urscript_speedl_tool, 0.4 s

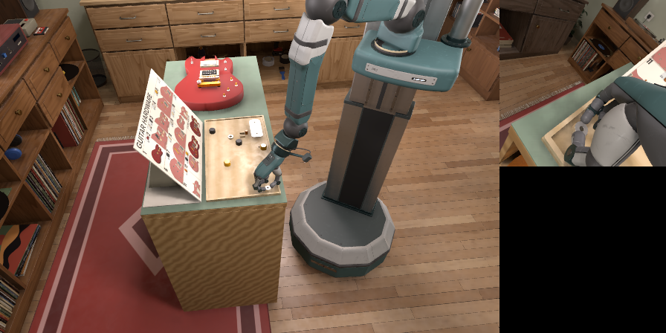R 40 859 720, 4 99 -10, -90 0 -43, 7, tips 18 31 106, 18 61 108, 7 44 68. Base. Camera 1728, -2 72 69, 100 2 0

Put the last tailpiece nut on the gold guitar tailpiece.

speedl(in_tool([0.002, 0.000, -0.014, 0.00, 0.00, 0.00]), a=5)
rq_move(244)
set_thumb([0.000, 0.000, 0.000])
set_index([0.000, 0.000, 0.000])
set_middle([0.000, 0.000, 0.000])
set_base([0.000, 0.000, 0.000])
